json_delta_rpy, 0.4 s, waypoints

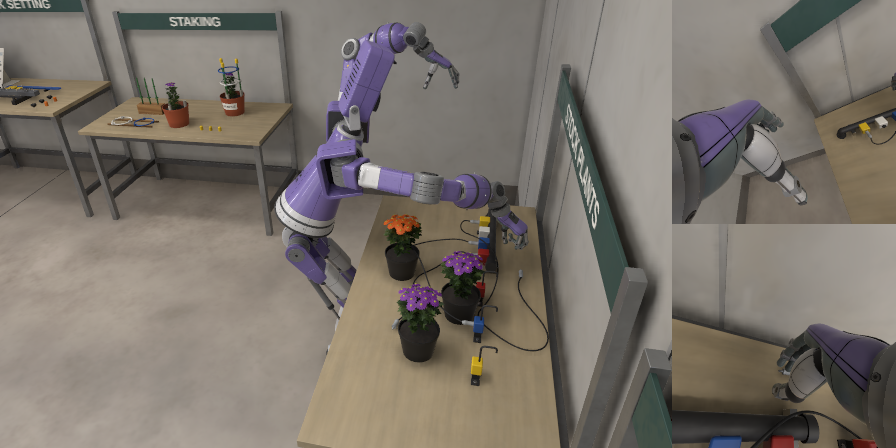R 647 -251 101, -4 12 -99, 86 -51 -9, 27, tips 14 26 124, 24 68 125, 6 68 125, -10 41 66. L 431 223 526, 0 0 -100, -100 0 0, 96, tips 15 12 123, 21 -106 124, 4 -106 125, -13 -107 122. Base. Camera 134 -1840 1231, -6 84 -54, 100 4 -5

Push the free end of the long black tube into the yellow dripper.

{"right": {"position": {"x": 30.3, "y": -67.6, "z": -10.1}, "rotation": {"roll": -4.2, "pitch": -3.9, "yaw": 18.9}, "grip": 0.29, "thumb": {"thumb_x": -0.7, "thumb_y": 0.1, "thumb_z": -0.1}, "index": {"index_x": 0.0, "index_y": -0.1, "index_z": 0.0}, "middle": {"middle_x": 0.0, "middle_y": -0.6, "middle_z": 0.5}, "ring": {"ring_x": 0.0, "ring_y": 0.0, "ring_z": 0.1}}, "left": {"position": {"x": 0.1, "y": -0.1, "z": 0.1}}}
